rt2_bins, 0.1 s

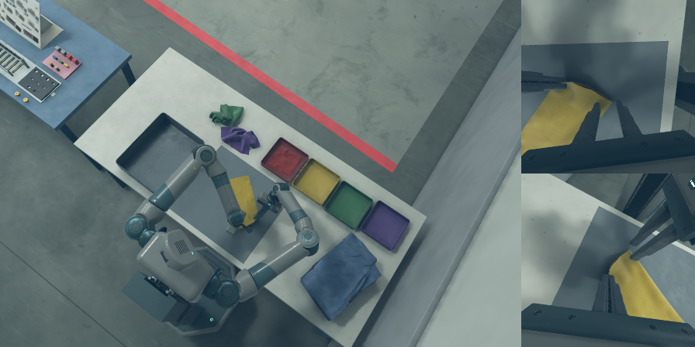R 503 -106 824, -57 15 -81, -11 96 26, 2. L 395 -52 830, 4 1 -100, -99 -12 -4, 38. Base. Camera 30 -339 2976, 30 16 -94, 58 -81 5

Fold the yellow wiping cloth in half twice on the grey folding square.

0 128 128 128 128 128 128 247 128 128 125 128 128 128 180 128 128 128
